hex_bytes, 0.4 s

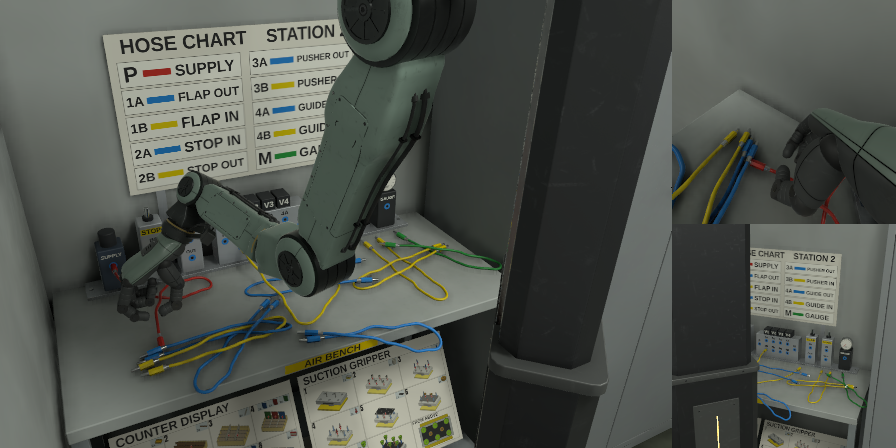R -351 685 925, 6 99 -13, -92 0 -40, 5, tips 22 39 129, 24 74 131, 8 52 89, -13 48 79. Base. Camera 733, 0 46 89, 100 0 0

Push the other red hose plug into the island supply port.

8FD8009797ED7EB880F44800800800800800800800800800800800800800800800
